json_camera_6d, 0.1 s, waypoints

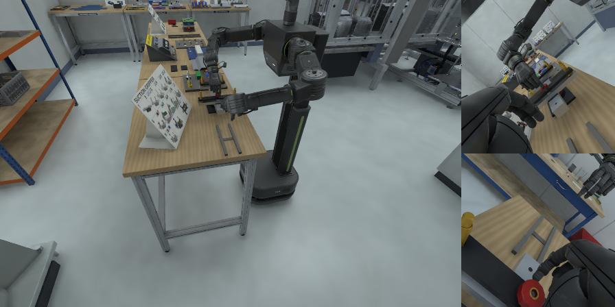R -73 -342 1241, 0 75 67, 24 65 -72, 23, tips 10 15 104, 16 64 105, 5 37 58, -8 34 53, -18 34 48. L 0 -184 981, -10 47 88, 22 87 -44, 52, tips 13 -7 105, 20 -71 106, 6 -72 105, -9 -34 55, -18 -33 50. Base. Camera 1595, 2 -74 -67
{"right": {"position": [-0.073, -0.342, 1.241], "rotation": [0.972, -0.159, 0.175, 0.237, 0.648, -0.724], "gripper": 0.023, "thumb": [0.010, 0.015, 0.104], "index": [0.016, 0.064, 0.105], "middle": [0.005, 0.037, 0.058], "ring": [-0.008, 0.034, 0.053], "little": [-0.018, 0.034, 0.048]}, "left": {"position": [0.000, -0.184, 0.981], "rotation": [0.971, -0.150, 0.185, 0.218, 0.870, -0.441], "gripper": 0.052, "thumb": [0.013, -0.007, 0.105], "index": [0.020, -0.071, 0.106], "middle": [0.006, -0.072, 0.105], "ring": [-0.009, -0.034, 0.055], "little": [-0.018, -0.033, 0.050]}, "base": [0.000, 0.000, 0.000]}

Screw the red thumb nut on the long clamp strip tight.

{"right": {"position": [-0.073, -0.343, 1.241], "rotation": [0.972, -0.157, 0.175, 0.235, 0.648, -0.725], "gripper": 0.018, "thumb": [-0.004, 0.021, 0.104], "index": [0.029, 0.059, 0.105], "middle": [0.005, 0.037, 0.057], "ring": [-0.008, 0.034, 0.052], "little": [-0.018, 0.034, 0.047]}, "left": {"position": [-0.001, -0.184, 0.981], "rotation": [0.971, -0.150, 0.185, 0.219, 0.870, -0.442], "gripper": 0.052, "thumb": [0.013, -0.007, 0.105], "index": [0.020, -0.072, 0.106], "middle": [0.006, -0.072, 0.105], "ring": [-0.009, -0.034, 0.056], "little": [-0.017, -0.033, 0.050]}, "base": [0.000, 0.000, 0.000]}
